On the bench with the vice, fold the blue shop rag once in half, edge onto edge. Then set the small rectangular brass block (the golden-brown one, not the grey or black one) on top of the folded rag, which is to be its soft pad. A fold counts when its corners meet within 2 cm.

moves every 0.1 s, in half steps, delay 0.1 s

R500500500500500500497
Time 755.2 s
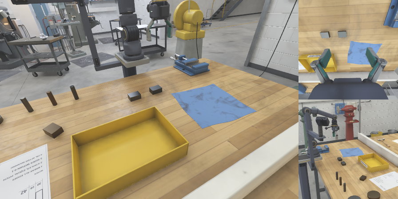C534 R509533421500600500590500544096e468453479

R507504500500498500500
R519510500500496500489
R539520499500492500500
R561530500500486500479
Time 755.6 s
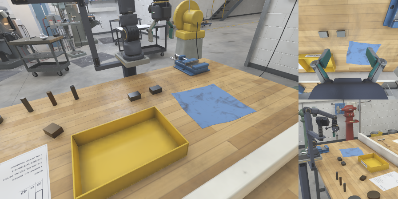C534 R514535421500600500588500547095e471452476

R577540499500480500500
R589546499500478500475
R593546498499478498500
R595546497499478498482
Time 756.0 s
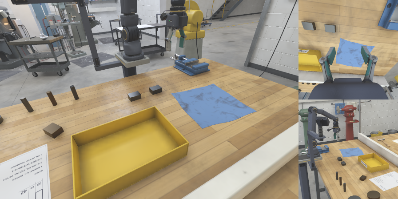C534 R532545420499600500580501560065e482454463

R595548497499476498500
R595548497499476498500
R593548498499478498500
R594548500499478498500
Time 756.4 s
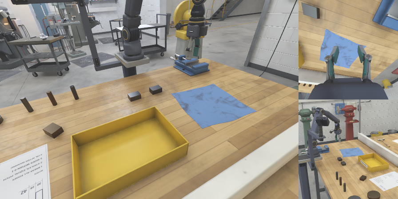C534 R553556420499600500568501573055e497460451

R593550498499478498500
R591552498499478498500
R583562498499476498500
R576572497499476498500
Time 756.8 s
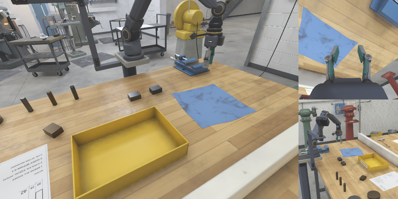C534 R572568420499600499554501584055e514472442

R558580499501482497500
R538582497501488497500
R522568498499494498500
R509546499
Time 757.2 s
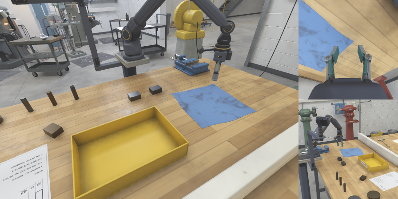C534 R582585419499600500546501589055e525484438

R502524499
R499508498
hold
hold
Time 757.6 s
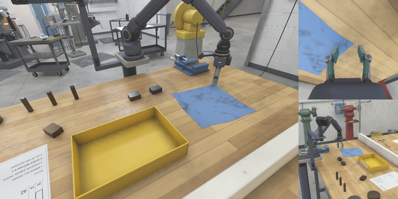C534 R582588419499600499546501589055e526486438

hold
R499502498
R496506498
R493510497
R493510497
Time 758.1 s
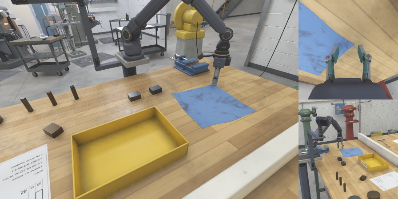C534 R581589419500600499546501589055e526486437

R496508498
R499510498
R500512500
R500510500
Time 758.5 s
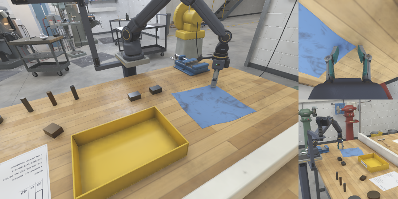C534 R581591419499600499546501589055e526487437

R500510500
R500510500
R500500500
hold
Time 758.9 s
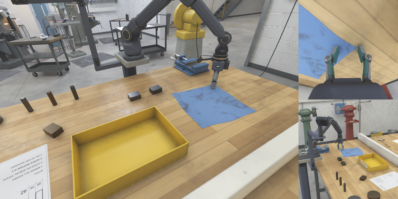C534 R581592418499600499546501589055e526487437

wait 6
R500502500500500500489
R498502497
R496502493500500500478
R494502490
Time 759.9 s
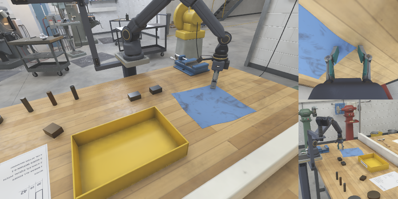C534 R580592418499600499546501589053e526487436

R494502490500500500490
R494504490502500499490
R494506490502500499490
R493506488500500500490
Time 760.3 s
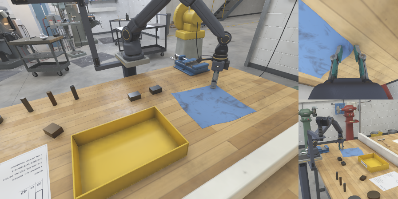C534 R579592416500600499546501589033e525487435

R493506488500500500490
R494504490500500500490
R494506490501500502490
R496506493503500501490
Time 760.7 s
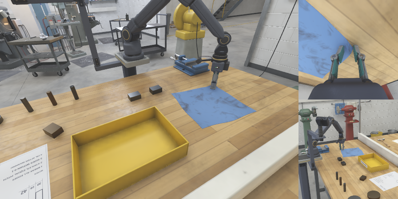C534 R578592413500600498546502589024e525487434

R498506497502500499490
R499506498500500500490
R498506501500500500490
R499506503500500500490
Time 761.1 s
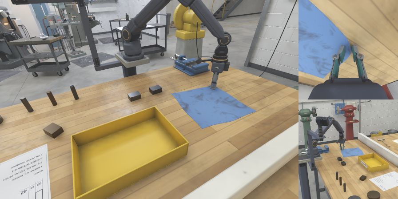C534 R578592412499600499546501589017e524487434

R498506501500500500491
R498506501502500499492
R498506501503500501492
R499506503501500502495
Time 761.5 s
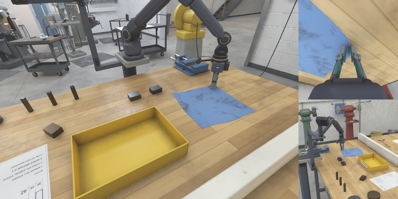C534 R578592413500600499546501589007e524487434

R501506502500500500500
hold
hold
R498506501
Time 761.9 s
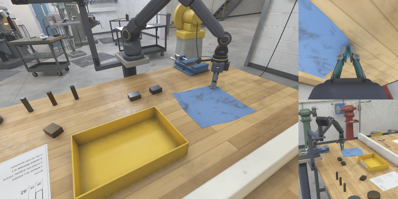C534 R578592413499600499546501589005e524487434

hold
hold
R484438470502530499500
R461364434502560499500
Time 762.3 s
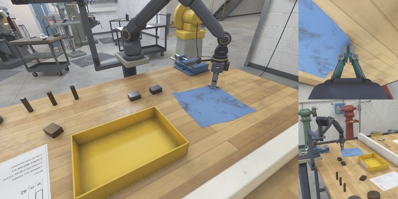C534 R577591412499600499548501588003e522484434

R427304390502584499500
R389292367502598499500
R351394409502602499500
R336534475501602502500
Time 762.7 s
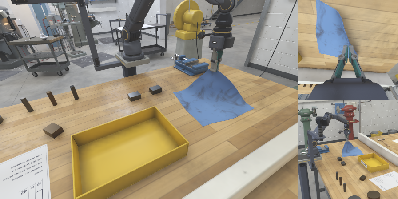C534 R558551389502600499592499540002e503469437

R356642533501598502500
R385696572501592502500
R423656565499566503500
R464566532499530503500
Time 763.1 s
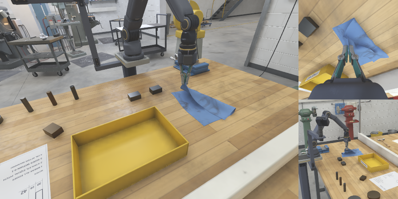C534 R529583398500600501596500472002e503469436

hold
R500498500500500500500
hold
hold
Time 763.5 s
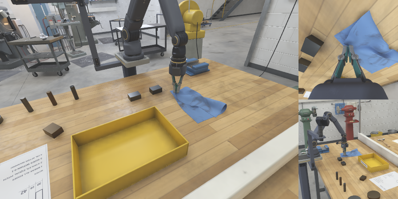C534 R527587399500600500594500465002e503469436

R500488500
R506474501
R521454508500506500500
R537442514500514500500
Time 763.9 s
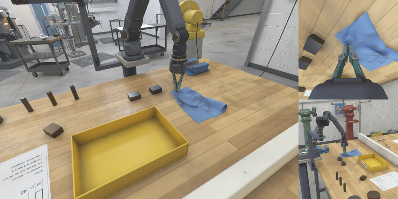C534 R529581400500600500593500463002e502467439

R552444519500520500500
R559456522500524500500
R549470519500520500500
R531482511500512500500
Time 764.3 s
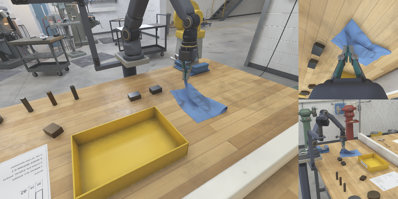C534 R541571404500600499586500449002e504464446

R515492505
R504498502502502499500
hold
hold
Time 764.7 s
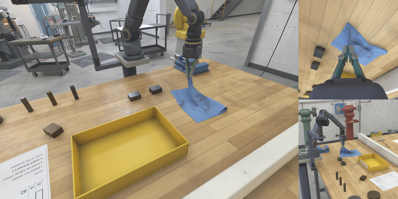C534 R542570405500600500585500447002e504464447

hold
R430576506
R370640515
R404600515
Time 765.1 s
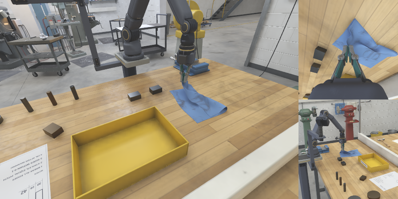C534 R529586407500600500585500447002e504467441

R466530507
hold
R498500501
hold
hold
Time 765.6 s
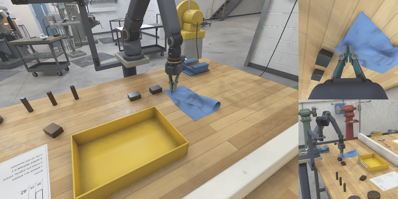C534 R524589408500600500585500447002e503468439

hold
R500500500500500500540
R500500500500500500540
R500500500500500500540
R500502500500500500540
R500502500500500500540
R500500500500500500540
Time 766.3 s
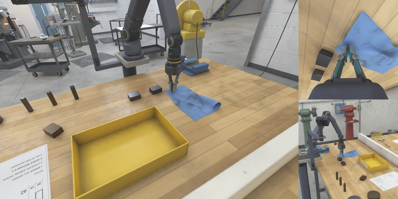C534 R524590408500600500585500447012e503468439

R500500500500500500538
hold
R500500500
hold
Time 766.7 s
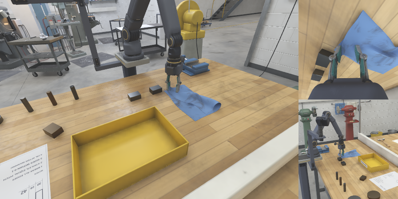C534 R524590408500600500585500447047e503468439

hold
hold
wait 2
R500488500
R501476497500498500500
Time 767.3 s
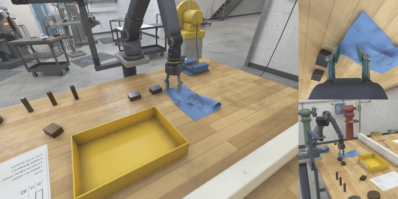C534 R524589408500600500585500447050e503467439

R505464490500488500500
R512456481500476500500
R520464471500460500500
R524478464501448502497
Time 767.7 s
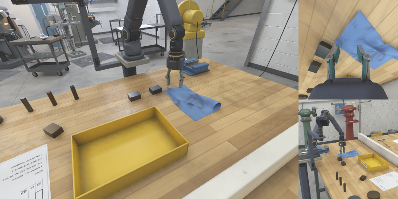C534 R527580403501600500593499464050e499465441

R526490458501442502500
R526496455500442500500
R526498455499442498500
R527500457499442498500
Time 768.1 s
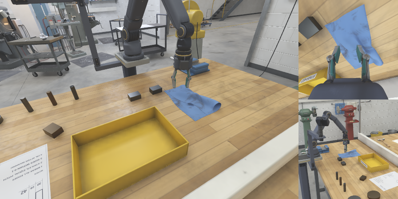C534 R532579394500600501600500507047e500469435

R527502457499442498500
R526500455499442498497
R528500454498442501500
R529500456498442501500
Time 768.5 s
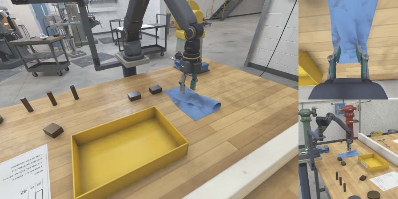C534 R538579384500600500586500550044e501474427

R527500457500442500500
R526500455499442498500
R527500457499442498500
R526502455500442500500
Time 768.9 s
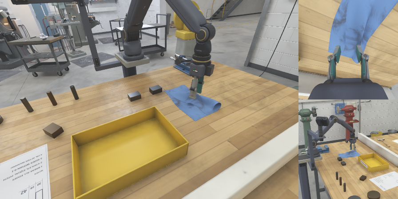C534 R545579374500600500556500583044e501481419

R526504455500442500500
R526508458499446498500
R525524461499466498500
R521538466500488500500
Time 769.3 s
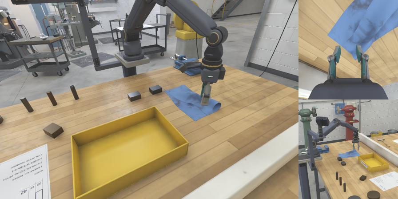C534 R550581365500600500522500598044e503492412

R513536480
R506528491497500499500
R503516498
hold
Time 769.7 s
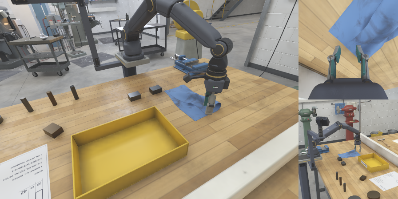C534 R552588362500600500521500598044e506498410

hold
hold
R498502501
R500504504500502500500
R501506506500504500500
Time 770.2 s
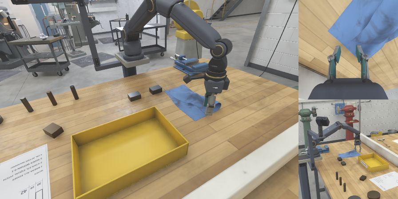C534 R552588362500600500521500598044e506497410

R501506506500504500500
R501506506500504500500
R503506508
R501508506500502500500
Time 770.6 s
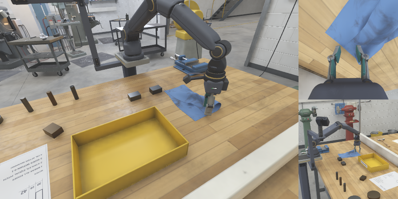C534 R552589364500600500524500597044e506497411

R499510503
R501512502
R500512500
R500510500
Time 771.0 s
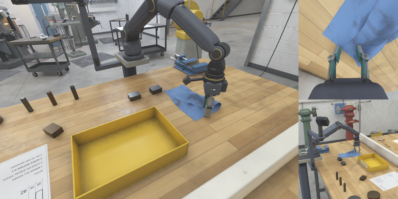C534 R553592364500600500525500597044e507498410

R500500500
hold
hold
hold
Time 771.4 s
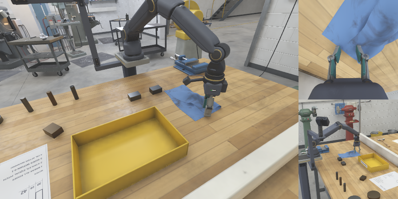C534 R553591364500600500525500597044e507498410

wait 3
R500502500500500500490
R500500504
R501500509500500500480
R504500510
R504500510500500500490
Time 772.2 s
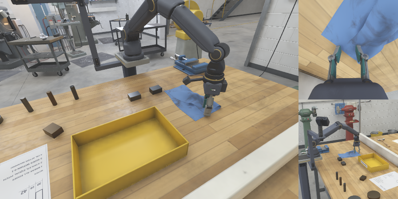C534 R553591365500600500525500597036e507497411

R503502512500500500490
R503502512498500501490
R503502512500500500490
R503502512500500500490
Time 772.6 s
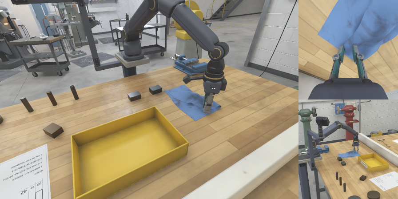C534 R554591368500600499525501597027e507495412

R501502509500500500490
R500502504500500500490
R500502500500500500490
hold
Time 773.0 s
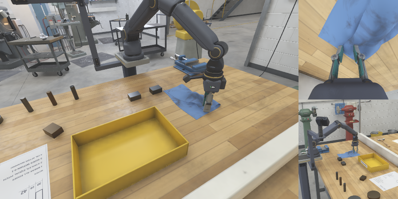C534 R554591369500600499525501597030e507495413

hold
R499502498500500500490
R499502498500500500490
R500502500500500500492
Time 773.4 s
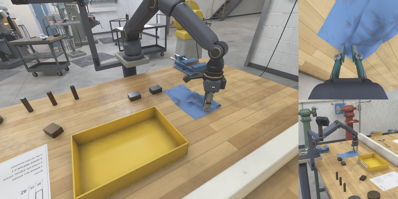C534 R554591369500600500524500597013e507495412

R500502500498500501495
hold
hold
hold
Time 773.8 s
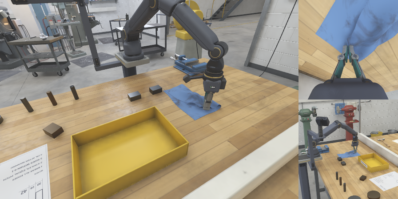C534 R554591369500600499524501597003e507495413

R500490500
R498476501
R498454504502502499500
R498434508502504499500
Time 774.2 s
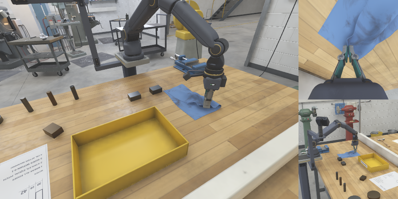C534 R554586370500600499525501597003e506491414

R496426512501504502500
R493432516501506502500
R495450515
R497470507500504500500
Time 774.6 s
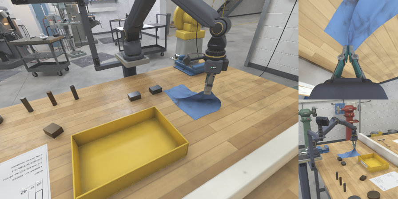C534 R553572373500600500529500596003e503483419

R499486503
hold
hold
hold
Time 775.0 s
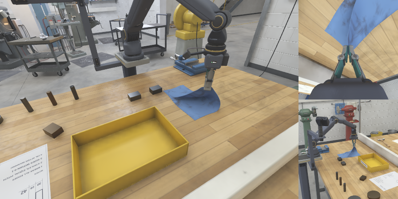C534 R553570373500600500530500595003e503482420

hold
hold
R443572443
R395632396
R418598426
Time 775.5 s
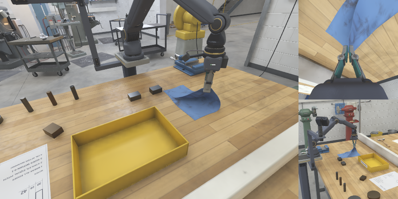C534 R544580365499600500530500595003e499490411

R472532475
hold
hold
hold
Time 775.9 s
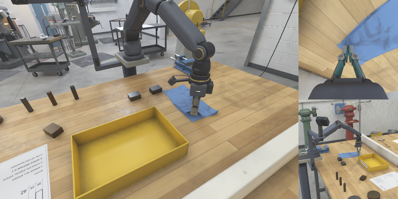C534 R538588359500600500530500595003e498493409

hold
R500500500500500500540
R500500500500500500540
R500500500500500500540
R500500500500500500540
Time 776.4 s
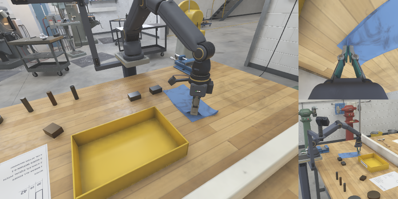C534 R538588359500600500530500595008e498493409

R500500500500500500540
R500500500500500500535
hold
hold
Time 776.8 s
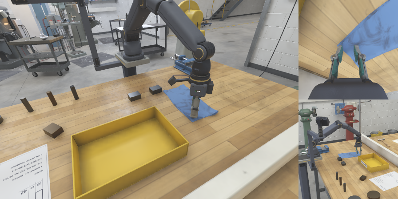C534 R538588359500600500530500595041e498493409

hold
hold
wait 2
R500488500
R497470499
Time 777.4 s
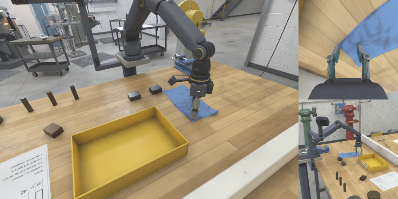C534 R538588359500600500530500595050e498492409

R494444499
R487424499
R465418496
R439424493500502500504
